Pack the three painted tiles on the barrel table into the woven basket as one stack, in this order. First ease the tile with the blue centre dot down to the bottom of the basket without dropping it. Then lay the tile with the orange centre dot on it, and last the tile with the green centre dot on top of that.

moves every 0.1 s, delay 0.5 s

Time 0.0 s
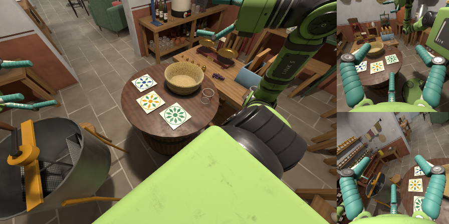C557 R524521343416508554554502584102e586585312 L424547297593510535535458416102e389581223

hold
R499500500
R497499499501498500500
R492497497502496501500
R487495494503493502500
R481493491504489503500
R476491487505486504500e497502502
R472489484506483506500e497502501
R470486481506481509500e496503501
R469483479507479512500e494504502
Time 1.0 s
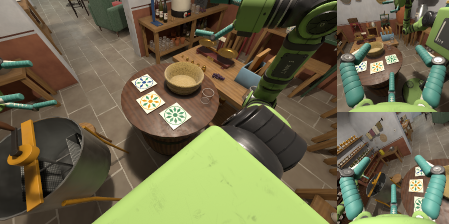C557 R521520342413506550550501587102e585585313 L424547297593510535535458416102e389581223

R469480478506478515500e492505504
R471477478505478517500e491505505
R474475479503479520500e490505505
R478472482501480523500e489505504
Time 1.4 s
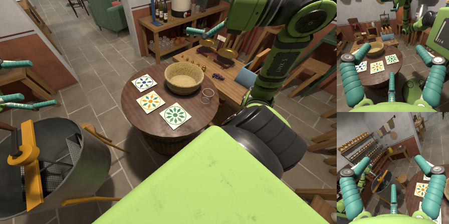C557 R511516336405496531531497595102e584585314 L424547297593510535535458416102e389581223

R481471489497482526500e488506504
R485471498493485527500e488506504
R487475509489489528500e487507504
R488480521485494527500e487507504
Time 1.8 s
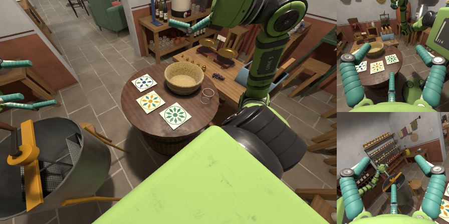C557 R501508329403475505506495600102e582586315 L424547297593510535535458416102e389581223

R487488534480498525500e487507504
R484498545476503522500e487506504
R480511555472507517500
R475527561469511512500e488506503
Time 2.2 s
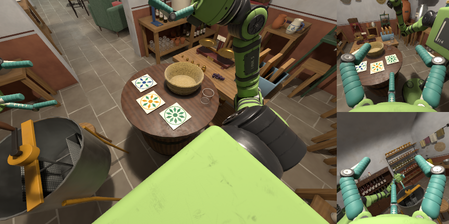C557 R495499328416446492489502599102e578588317 L424547297593510535536458416102e389581223

R471544564467514505500e488506502
R467561562466516499500e489505502
R464576558465517491500e490504502
R463590550466518485500e491503503
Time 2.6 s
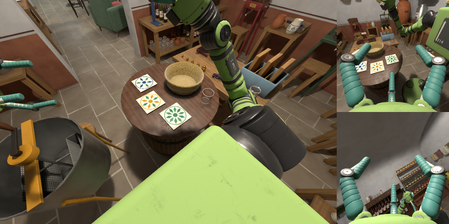C557 R490497341431428509488523597102e573590319 L424547297593510535536458416102e389581223

R465600540467517479500e491502503
R470608528469515474500e493501503
R476611517471513471500
R483611506473511468500
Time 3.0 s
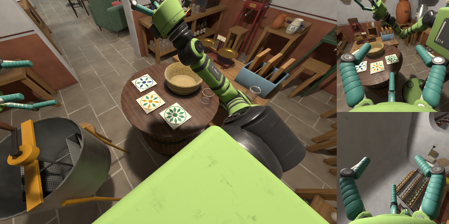C557 R478519365439441552506563578102e569593319 L424547297593510535536458416102e389581223

R491607497476509467500
R498600489479507467500
R504591484481505468500e495500502
R509581481483504470500e495499502
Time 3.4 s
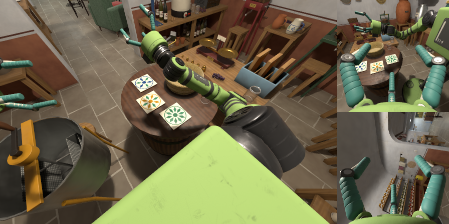C557 R469551375439478576535579551102e566594320 L424547297593510535536458416102e389581223

R512569481486503473500e496499502
R513557482488502477500e497500501
R513545484491501481500e497500501
R511533487493500485500
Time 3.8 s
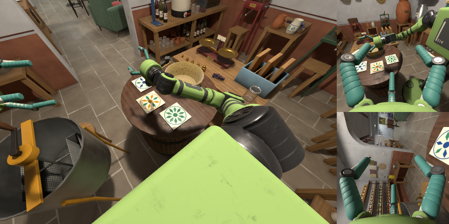C557 R467587372447522582568569526102e564594320 L424546297593510535535458416102e389581223

R508522490495500489500
R505512495
hold
hold
